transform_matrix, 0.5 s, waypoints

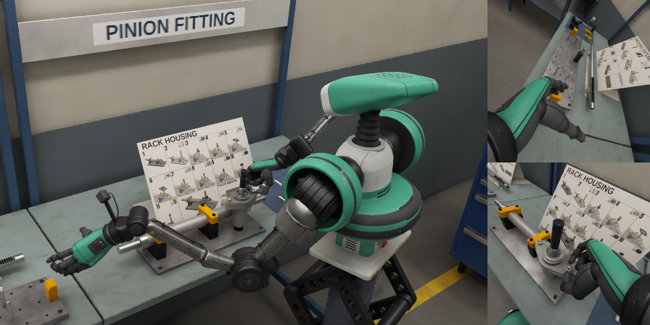R 357 23 138, -3 37 -93, 99 14 3, 9, tips 17 30 106, 18 64 108, 7 43 74, -10 40 66, -21 40 59. L 524 608 163, 88 -3 -48, 13 -95 30, 96, tips 15 12 123, 21 -106 124, 4 -106 125, -13 -107 122, -28 -104 102. Base. Camera -489 1260 1091, 51 -71 -49, -78 -62 8
right matrix: -0.144 0.989 -0.030 0.357 0.917 0.145 0.371 0.023 0.371 0.026 -0.928 0.138; gripper: 0.009; thumb: 0.017 0.030 0.106; index: 0.018 0.064 0.108; middle: 0.007 0.043 0.074; ring: -0.010 0.040 0.066; little: -0.021 0.040 0.059
left matrix: 0.466 0.127 0.876 0.524 0.321 -0.947 -0.034 0.608 0.825 0.297 -0.482 0.163; gripper: 0.096; thumb: 0.015 0.012 0.123; index: 0.021 -0.106 0.124; middle: 0.004 -0.106 0.125; ring: -0.013 -0.107 0.122; little: -0.028 -0.104 0.102
base: 0.000 0.000 0.000

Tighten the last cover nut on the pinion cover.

right matrix: -0.144 0.989 -0.030 0.357 0.917 0.145 0.372 0.023 0.373 0.026 -0.928 0.138; gripper: 0.001; thumb: 0.017 0.035 0.106; index: 0.018 0.058 0.108
left matrix: 0.466 0.127 0.875 0.524 0.321 -0.946 -0.034 0.608 0.824 0.297 -0.482 0.163
